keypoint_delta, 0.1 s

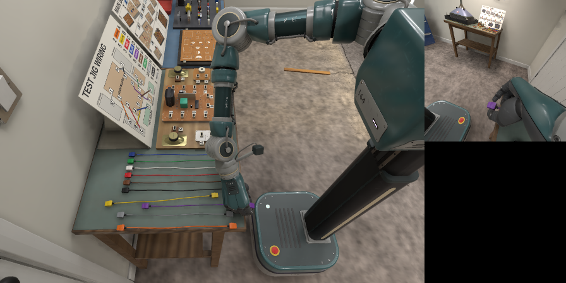R 130 770 292, 42 91 1, 2 0 -100, 9, tips 15 30 125, 15 65 126, 6 44 74, -10 41 66, -21 40 59. Base. Camera 1550, 1 82 57, 100 -1 0

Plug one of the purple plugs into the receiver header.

R500500500500500493500500508t500505500i501493500m500500500r500500500l501500499 B500500500
